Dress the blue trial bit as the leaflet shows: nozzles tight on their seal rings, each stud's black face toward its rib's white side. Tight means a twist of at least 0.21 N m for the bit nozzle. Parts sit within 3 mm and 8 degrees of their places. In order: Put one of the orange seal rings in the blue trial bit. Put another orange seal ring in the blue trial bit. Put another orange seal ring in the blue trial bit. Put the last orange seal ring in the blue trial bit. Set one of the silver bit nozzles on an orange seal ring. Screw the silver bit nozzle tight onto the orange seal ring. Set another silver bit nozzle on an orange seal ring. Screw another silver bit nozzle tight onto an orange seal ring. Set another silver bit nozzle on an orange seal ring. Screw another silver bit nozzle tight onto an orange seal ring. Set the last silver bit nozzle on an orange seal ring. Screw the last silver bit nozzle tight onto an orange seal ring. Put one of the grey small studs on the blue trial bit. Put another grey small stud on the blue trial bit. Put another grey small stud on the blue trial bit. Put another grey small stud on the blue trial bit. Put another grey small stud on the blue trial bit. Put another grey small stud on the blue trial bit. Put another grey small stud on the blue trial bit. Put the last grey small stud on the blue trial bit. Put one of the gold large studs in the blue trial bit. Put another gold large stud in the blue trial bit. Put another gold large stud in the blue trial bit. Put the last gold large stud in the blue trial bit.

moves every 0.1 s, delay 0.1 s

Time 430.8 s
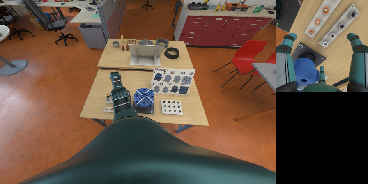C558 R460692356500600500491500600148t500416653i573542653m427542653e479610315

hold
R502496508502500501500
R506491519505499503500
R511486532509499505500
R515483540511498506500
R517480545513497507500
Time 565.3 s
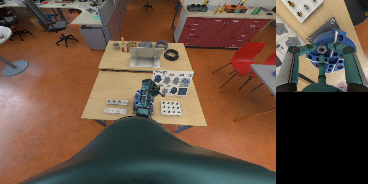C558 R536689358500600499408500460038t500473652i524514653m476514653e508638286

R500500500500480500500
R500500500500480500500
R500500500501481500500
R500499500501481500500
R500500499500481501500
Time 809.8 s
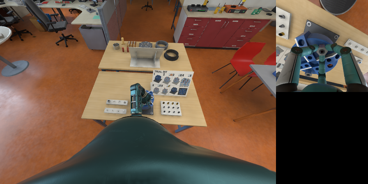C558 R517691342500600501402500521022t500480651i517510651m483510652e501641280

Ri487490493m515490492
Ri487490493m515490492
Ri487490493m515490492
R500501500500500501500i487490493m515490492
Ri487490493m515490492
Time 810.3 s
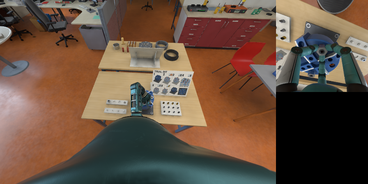C558 R517691342500600500403500526022t500480651i517510651m484510652e501641281

R500502500t500510496i488491494m514491493
R500501500500500500500t500505498i494496497m506496497
R500500500t500499500i500500501m500500501
R500498500500499500500t500499500i501500500m499500500
R500495500500497500500t500498500i501501500m499501500
R500495500500492500500t500498500i502501499m499501499
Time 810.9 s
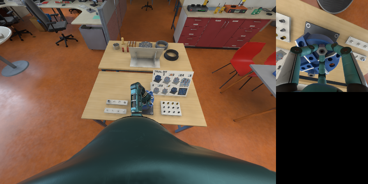C558 R517690341500600500403500524027t500478652i519511652m481511653e501641280

R500496500500488500500t500497499i503502499m497502499
R500498500500484500500t500496500i504502500m495503500
R500499500500482500500
R500500500500481500500t500497501
R500500500500481500500i502501501
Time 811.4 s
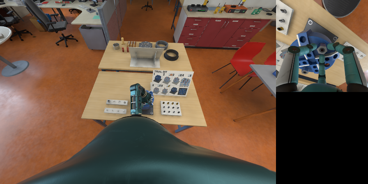C558 R517689342500600500400500497037t500473652i523513652m477513652e501642276

R500500500500482500500
R500500500501482500500
R500500500501482500500
R500500500500481500500
R500500500500481500500
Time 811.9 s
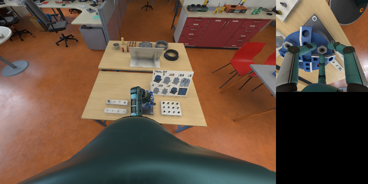C558 R517689342500600500405500468038t500472652i524514653m477514652e501644271

R500500500500482500500
R500500500500482500500
R500500500500482500500
R500501499500481500500
R500500500501481500500
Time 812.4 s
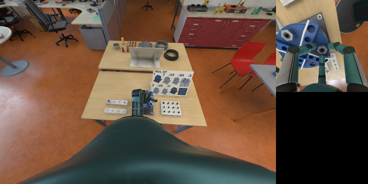C558 R517689342500600499423500436038t500472652i524514653m476514652e502645266

R500500500501481500500
R500500500500482500500
R500500500500482501500
R500501500500482501500
R500503501500486500500
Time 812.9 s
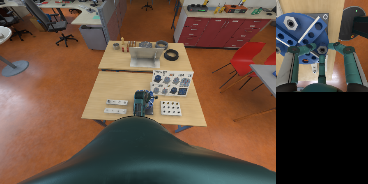C558 R517689342500600500448500415038t500472652i524514653m476514652e502646262

R500504501500490500500
R500503500500494500500
R500502500
R500501500500498500500
hold
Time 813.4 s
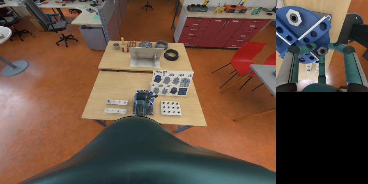C558 R517691342500600500457500410038t500472652i524514653m476514652e503646261

hold
Ri499499500m501500500
Rt500504500i495497500m504498500
hold
Rt500504500i495497500m504498500
Rt500504500i499500499m504498500
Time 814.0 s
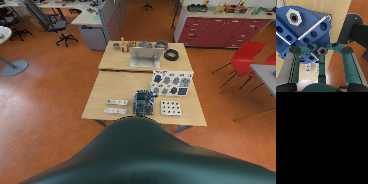C558 R517691342500600500458500409030t500476652i520512653m480512652e503646261

Rt500504500i500500499m504498500
Rt500504500m499500500
Rt500503499i494497498m505497498
Rt500508496i487492494m512493494
Rt500509495i484491493m515492493
hold
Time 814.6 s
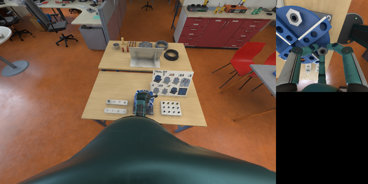C558 R517691342500600500458500409026t500480652i520511652m482510652e503646261

R500500500500503500500i486492494
R500499500501507500500
R500499500501512500500
R500499500500516500500i487493494
R500499500500518500500
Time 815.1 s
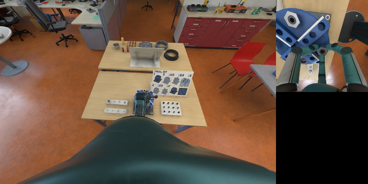C558 R517691342500600500447500415024t500480651i519511652m483510652e502646262

R500499500500519500500
R500499500500519500500
R500499500500519500500
R499500500500519500500
R499500500500519500500
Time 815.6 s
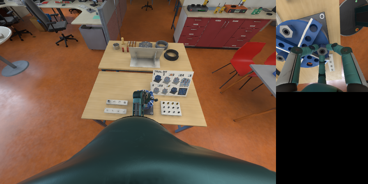C558 R517691342500600500425500434024t500480651i518511652m483510652e502645265

R499500500500519500500t500510496i486492493m514492493
R500500500499518500500
R500500500499519500500t500509496i487493494m513493493
R500500500500519500500t500511495i485492492m514492492
R500500500500519500500t500509496i488493494m512493493
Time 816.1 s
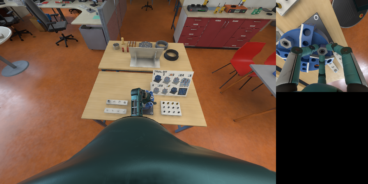C558 R517691342500600500407500463024t500480651i518511652m483510652e501644270

R499500500500519500500m512493494
R499499500499519500500
R499500500499519500500
R499500500500518500500t500511495i486492492m514492492
R500499500500518500500t500509497i488493495m512493494
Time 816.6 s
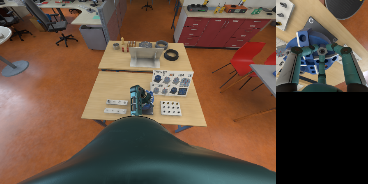C558 R517691342500600500400500499024t500480651i518511652m483510652e500642276

R500500500500517500500t500510496i487492494m513492493
R499500500500514500500i486492493
R499500500500510500500t500509496i488493494m512493494
R500500500499507500500
Rt500511495i486491493m514492492
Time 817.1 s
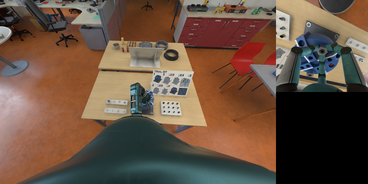C558 R517691342500600500403500524024t500480652i518510652m483510652e501641280

R500500500500501500500t500509496i488493494m512493494
hold
hold
R500499500t500506497i492495496m508495496
R500498500t500501499i498499499m502499499
R499496500500495500500t500499500i501500500m499500500
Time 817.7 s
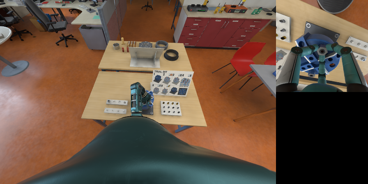C558 R517691342500600500403500526024t500480652i518511652m483510652e501641280

R499495500500490500500t500499500i501501500m499501500
R499497500500485500500t500499500i501501500m499501500
R500499500500482500500t500498500i502501500m498501500
R500500500500481500500t500497500i503502500m497502500
R500499500500481500500t500497499m497502499
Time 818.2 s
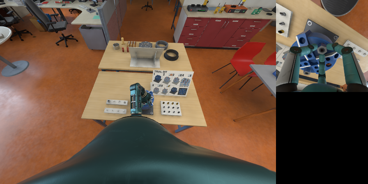C558 R517690342500600500400500507030t500476652i521512652m480511652e501642278

R500499500500481500500t500498500m497502500
R500499499500481500500
R500500500501481500500t500499501
R500500499500481500500i501500500
R500500500500482500500
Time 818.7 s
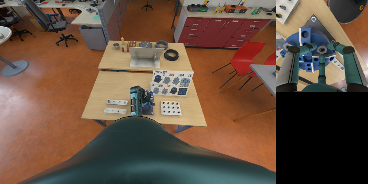C558 R517689342500600500405500470037t500473652i523513652m477513652e501644271

R500500500500482500500
R501500500500481500500
R501500500501481500500
R500500500501481501500
R500500500500481501500
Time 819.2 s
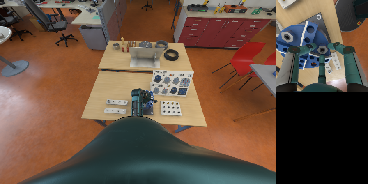C558 R517689342500600500420500440038t500472653i524514652m477513652e502645266

R500500499500481500500
R500500499500482500500
R499499500500482500500
R500500500500481500500
R500501500501481500500
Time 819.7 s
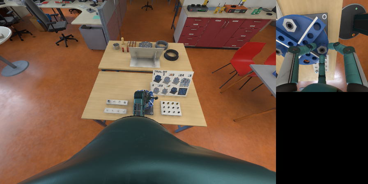C558 R516689342500600499444500417038t500473653i524514652m477513652e502646262

R500502500501483500500
R500503500500487500500
R500504499500491500500
R500504499500494500500
hold
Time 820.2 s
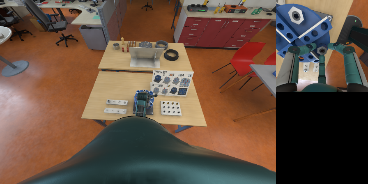C558 R516691341500600500465500406038t500473653i524514652m477513652e503646260

R499501500500498501500
hold
R500500500500500500500
hold
R500500500
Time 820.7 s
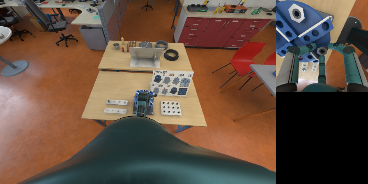C558 R516691341500600500468500405038t500473653i524514652m477513652e503646260

Rt500503500i498499500m502499500
Rt500505500i496498500m504498500
Rt500505500i496498500
Rt500505500i496498500m504498500
Rt500501500i496497500m504498500
Ri500500499m504498500
Rt500507497i493496496m506496497
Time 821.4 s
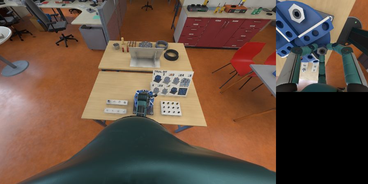C558 R516691341500600500468500405029t500477653i520512653m481511653e503646260

Rt500513495i486492493m513493493
Rt500517492i480488489m518490489
R501500500500504500500i481489490m517490490
R501499500500508500500t500515493
R501499500500513500500
